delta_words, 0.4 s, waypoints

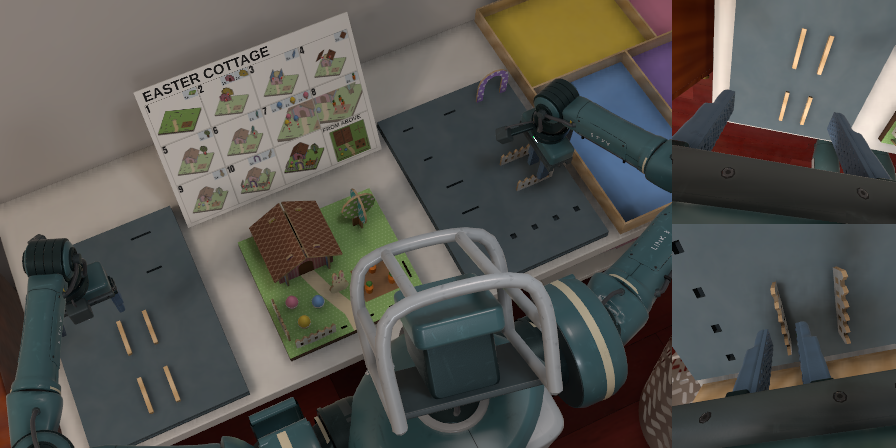R 324 1533 940, 0 100 0, -41 0 91, 24. L -457 1397 587, 0 100 0, 91 0 41, 90. Base. Camera 1614, -4 88 47, 100 4 0

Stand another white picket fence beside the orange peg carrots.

R right 1 down 41 near 2 tipaway 0 L right 0 B500500500
